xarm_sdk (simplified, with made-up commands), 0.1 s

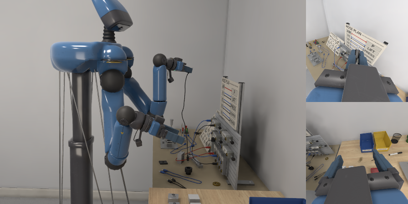R 377 -468 447, 92 13 -37, 14 -99 0, 94. L 472 134 671, 76 60 -24, 62 -79 0, 14. Base. Camera 282 -1645 785, -1 99 -17, 100 1 3
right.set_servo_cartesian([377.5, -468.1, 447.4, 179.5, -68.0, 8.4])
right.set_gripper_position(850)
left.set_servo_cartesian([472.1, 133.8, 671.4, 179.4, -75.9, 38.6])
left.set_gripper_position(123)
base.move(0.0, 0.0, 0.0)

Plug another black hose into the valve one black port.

right.set_servo_cartesian([377.6, -468.2, 447.6, 179.4, -68.0, 8.5])
left.set_servo_cartesian([476.4, 142.2, 671.1, 179.3, -75.8, 38.7])
left.set_gripper_position(0)
base.move(-0.1, -0.1, 0.0)
